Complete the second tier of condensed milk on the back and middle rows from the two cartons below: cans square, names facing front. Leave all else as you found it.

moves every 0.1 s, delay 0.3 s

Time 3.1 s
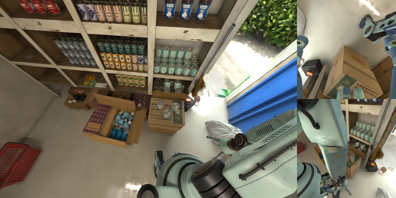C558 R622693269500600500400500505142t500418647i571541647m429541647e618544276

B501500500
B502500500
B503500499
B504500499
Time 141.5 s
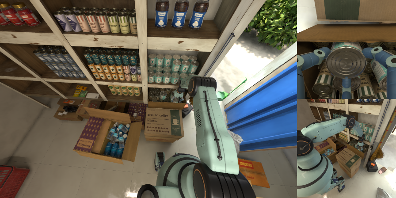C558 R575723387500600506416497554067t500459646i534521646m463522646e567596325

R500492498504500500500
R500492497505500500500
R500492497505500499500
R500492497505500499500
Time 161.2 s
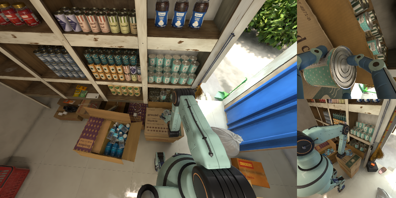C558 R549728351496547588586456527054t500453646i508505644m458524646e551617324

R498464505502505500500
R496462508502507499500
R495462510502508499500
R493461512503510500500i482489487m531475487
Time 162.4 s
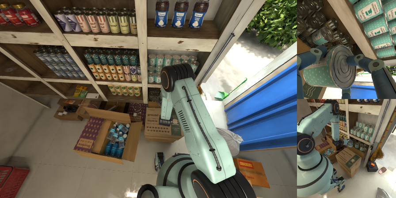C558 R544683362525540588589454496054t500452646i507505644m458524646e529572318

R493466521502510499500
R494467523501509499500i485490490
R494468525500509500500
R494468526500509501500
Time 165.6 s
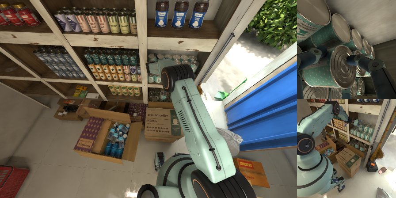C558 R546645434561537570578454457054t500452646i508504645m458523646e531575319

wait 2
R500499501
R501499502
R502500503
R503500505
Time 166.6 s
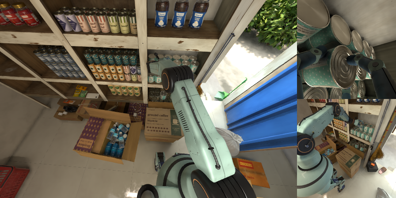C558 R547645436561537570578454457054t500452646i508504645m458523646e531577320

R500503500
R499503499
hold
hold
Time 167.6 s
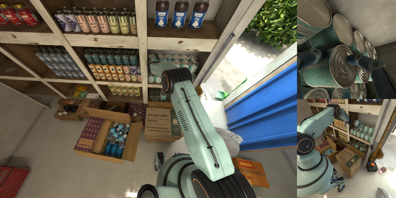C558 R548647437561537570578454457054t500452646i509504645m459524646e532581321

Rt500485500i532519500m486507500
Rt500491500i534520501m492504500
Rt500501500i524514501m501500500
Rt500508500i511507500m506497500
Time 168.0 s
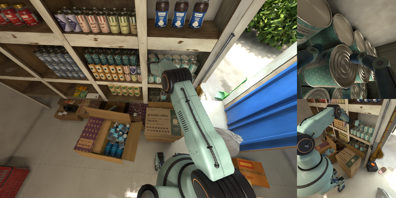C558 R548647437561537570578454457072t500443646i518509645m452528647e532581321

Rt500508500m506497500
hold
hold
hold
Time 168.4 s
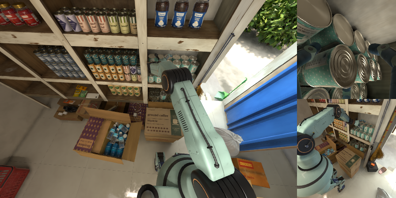C558 R548647437561537570578454457096t500443646i546526647m450529647e532581321

hold
R499500499
R498500497
R496499495
R495499494
R493498492
R492497489
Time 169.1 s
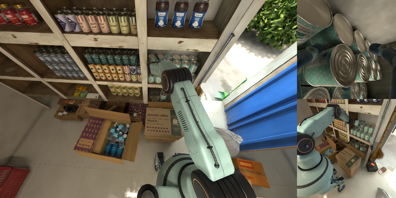C558 R548647437561537570578454457093t500445646i547527646m453528646e531580321

R491496487
R490497486499499500500
R490496483499497500500
R491496479499496501500
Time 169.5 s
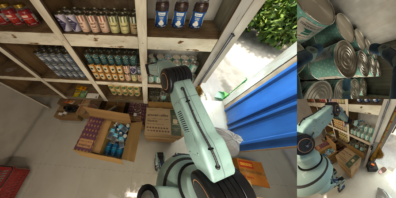C558 R545646433561537571578454457093t500445646i547527646m453528646e530576320

R492496475499496501500
R491496473498495501500
R493497471498494501500
R496499469498493501500
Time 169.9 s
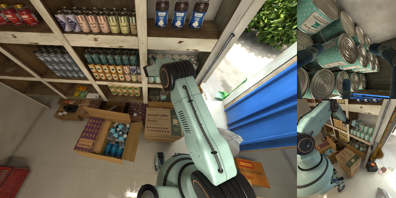C558 R541645426558538573580454460093t500445646i547527646m453528646e529567316

R499502468497492501500
R501505466497491501500
R505508465498490501500
R506510466498491501500
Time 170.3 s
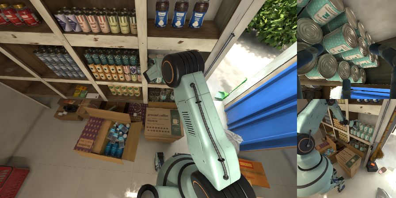C558 R537644413550540577584455469093t500445646i547527646m453528646e529555311

R505507478498494501500
R502503493
hold
hold
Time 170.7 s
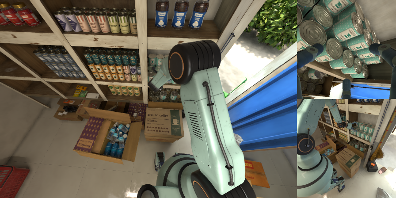C558 R538647398538543582588455483093t500446646i547527646m453528646e533545306

hold
hold
R504505485499496500500
R508511471498491500500
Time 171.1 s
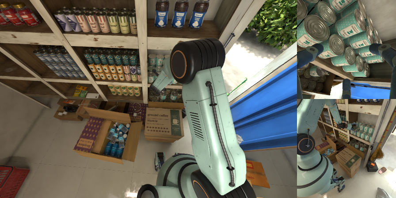C558 R539648396536544582588455485093t500446646i547527646m453528646e533545305

R510516467498489501500
R511521471498489501500
R510527477498488500500
R510532482498488500500
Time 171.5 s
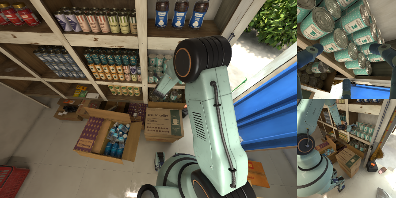C558 R541651388529545584589455494093t500446646i547527646m453528646e535543304

R511538485498487501500
R512540488498487501500
R512541489499488500500
R512540490499488500500
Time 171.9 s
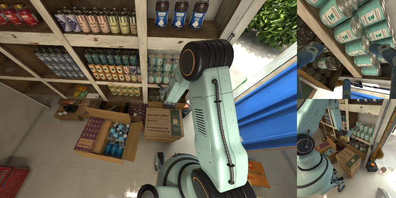C558 R545663379513548587589456511093t500446646i547527646m453528646e541546309

R512541491498488500500
R512539493499488500500
R510537498499490500500
R507534502499492500500
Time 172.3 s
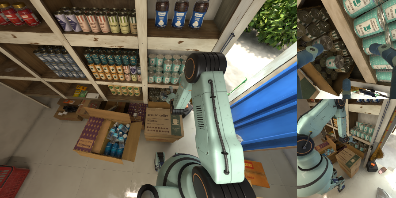C558 R549681374497550586586456528093t500446646i547527646m453528646e550561318

R505530507499493500500
R503528510500495500500
R502526512500496500500
R501524513500497500500
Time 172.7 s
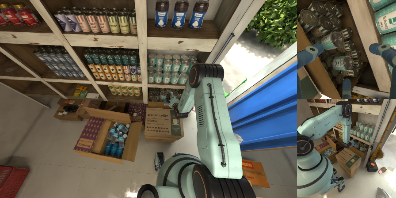C558 R552697374486551585581457540093t500446646i547527646m453528646e560576323

R501521514500497500500
R499518514
R498514514
R497511514
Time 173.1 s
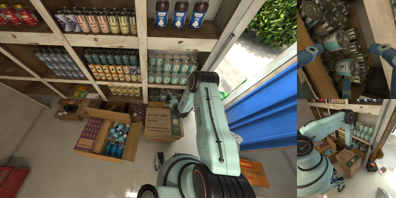C558 R553708379481551584578457544093t500446646i547527646m453528646e564588325

R498509514
R498508514
R497507513
R498505510
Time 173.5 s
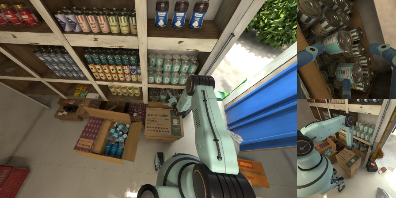C558 R552714386480551584578457545093t500446646i547527646m453528646e564595326

R499503506
R499502504
hold
hold
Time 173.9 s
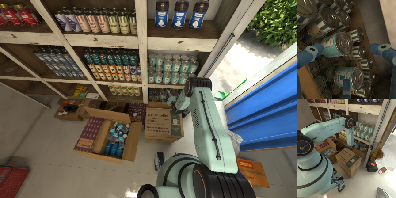C558 R551717391480551584578457545093t500446646i547527646m453528646e563598326

hold
R500501501
R500502503
R499503505
R498504506
R498506508
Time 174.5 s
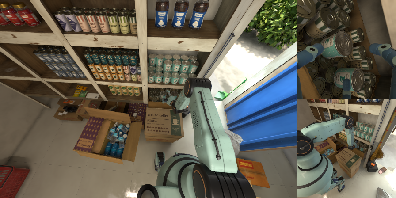C558 R551717391480551584578457545093t500446646i547527646m453528646e562599326

R498507509
R497507510500499501500
R497507510
R497507510
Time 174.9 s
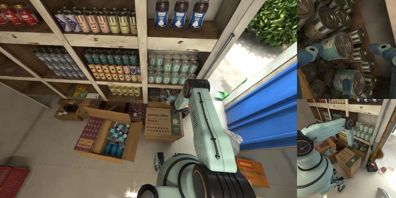C558 R550719394480551584578457545093t500446646i547527646m453528646e562601326

R497507509500499500500
R498506509500498499500
R498505508501496500500
R497504508501494500500
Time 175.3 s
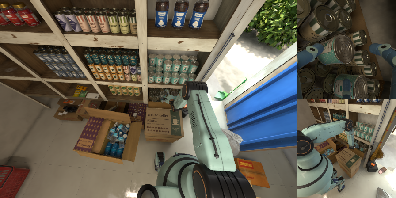C558 R549722399479551583578457546093t500446646i547527646m453528646e561606326

R497504507500493500500
R497504507500492500500
R497503506500492500500
R497503506500492500500
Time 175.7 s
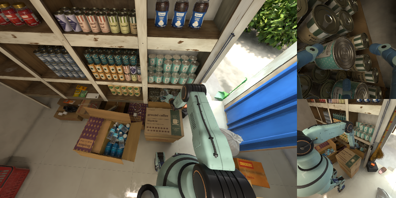C558 R548724402474550583575457550093t500446646i547527646m453528646e562610325

R497503507500492501500
R496504507500492501500
R496503507500492500500
R497503506500493500500
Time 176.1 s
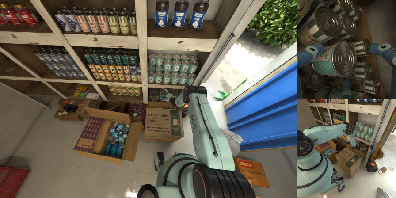C558 R546726405465550579569456558093t500446646i547527646m453528646e565613325

R498502505500495500500
R499502503500496500500
R500502502t500499500
R500501501500499500500
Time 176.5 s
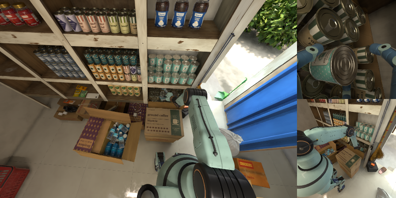C558 R544727408456550574562457566093t500446646i547527646m453528646e567618324

hold
hold
Rt500505500i495497500m504497500
hold
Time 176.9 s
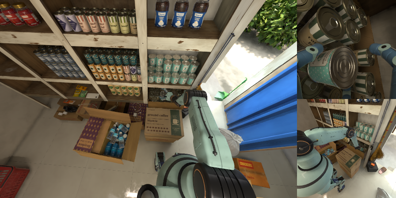C558 R544728409453550573559457568093t500445646i547527646m453528646e567620323

Rt500505500m500499500
Rt500505500i496498500
Rt500505500i496498500
Rt500505500i496498500
Rt500505500i496498500
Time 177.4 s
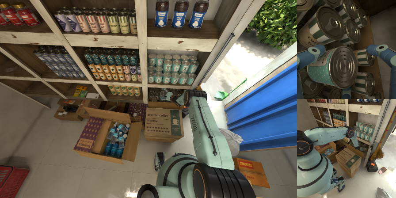C558 R544728409453550573559457568086t500450646i543525646m454527647e568620323

Rt500499500i496498500
Ri496497500
Ri496497500
Ri496497500
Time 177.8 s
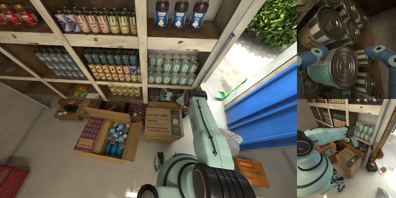C558 R544728409453550573559457568080t500454646i538522646m453527646e568620323

Ri496498500
Ri496498500
Ri496498500
Ri496498500
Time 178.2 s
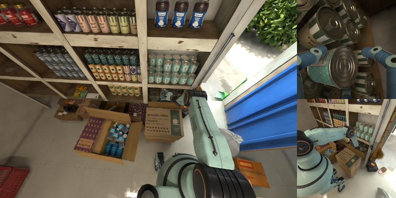C558 R544728409453550573559457568078t500452646i534519647m453527646e568620323

Ri496498500
Ri496498500
Ri496498500
Ri496498500
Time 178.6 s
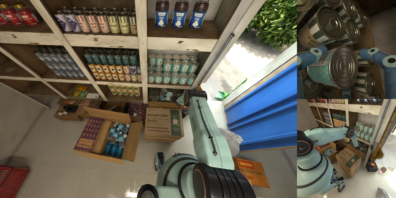C558 R544728409453550573559457568074t500452646i529517647m453527646e568620323

Ri496498500
Ri496498500
Ri496497500
Ri496497500
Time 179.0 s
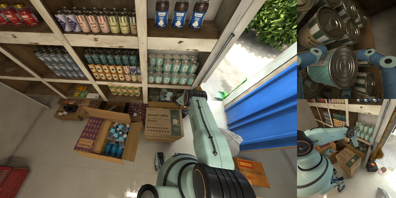C558 R544728409453550573559457568071t500452646i525514647m453527646e568620323

Ri496497500
Ri496498500
Ri496498500
Ri495498500
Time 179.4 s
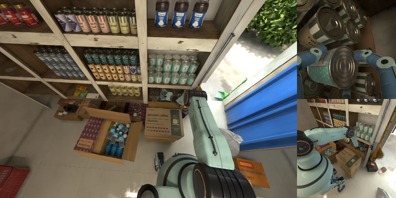C558 R544728409453550573559457568067t500452646i520511647m453527646e568620323

Ri496498500
Ri495497500
Ri495497500
Ri495497500
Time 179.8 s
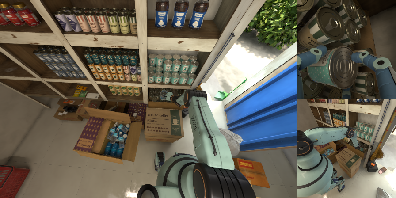C558 R544728409453550573559457568064t500452646i515509647m453527646e568620323

Ri495497500
Rt500501500i498499499m502499500
Rt500511499i487493492m515492499
Rt500522496i477487482m528484495
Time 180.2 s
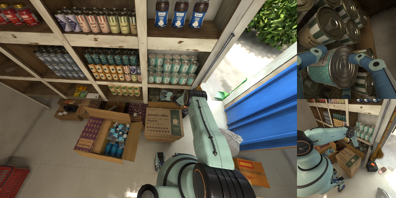C558 R544728409453550573559457568060t500452646i510506647m453527646e568620323

Rt500528492i471483474m536479489
Ri472483475
Ri473484476
hold
Rt500525493
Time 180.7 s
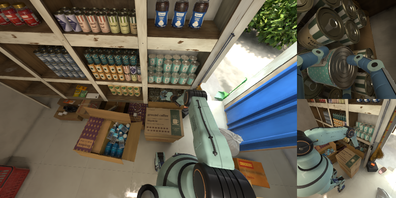C558 R544728409453550573559457568053t500456646i507505646m456527646e568620323

Ri473484477
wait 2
R500500500
R500499500
R500497500m533478489
R500494500
R500492500i474485478
R500491500i477487480m534478489
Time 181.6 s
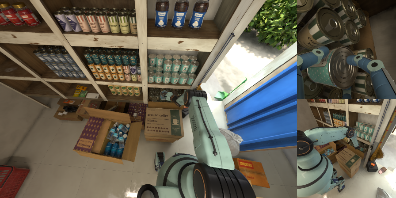C558 R544728409453550573559457568053t500456646i507504645m456527646e568620323

R500490500t500526493i478487482
R501490499
R501491497
R501491495
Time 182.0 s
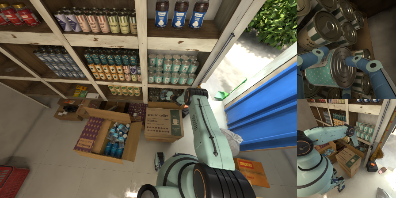C558 R544725409453550573559457568051t500456646i504503644m455526646e568617324

R501492493
R501493491i479488483m534477489
R502493491
R502494491
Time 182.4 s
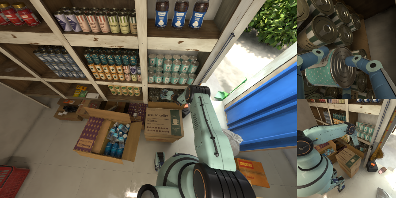C558 R544721407453550573559457568051t500456646i504503644m456526646e568612324

R501493491
R501492490
R501492489
R501491490
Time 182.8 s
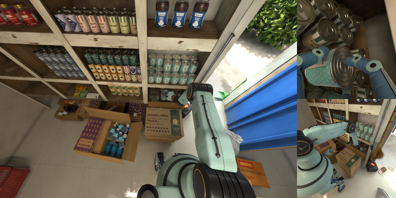C558 R545718403453550573559457568051t500456646i504503644m455526646e569607325

R500491490t500526492i480489484m533476489
R500490490
R501490490
R502490490
